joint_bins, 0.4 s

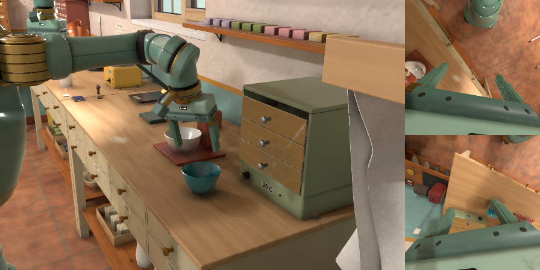R joints 94 28 87 121 57 127 -4, 125 -609 1111, 24 -11 -96, 16 98 -8, 85. L joints 124 4 -101 85 -91 103 -136, 410 -39 1231, 0 0 -100, 0 100 0, 110. Torso joints 415. Camera -713 -860 1449, 90 26 -34, 28 -96 1

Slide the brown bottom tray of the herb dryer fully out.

109 119 157 137 182 140 147 183 128 128 128 128 128 128 128 255 128
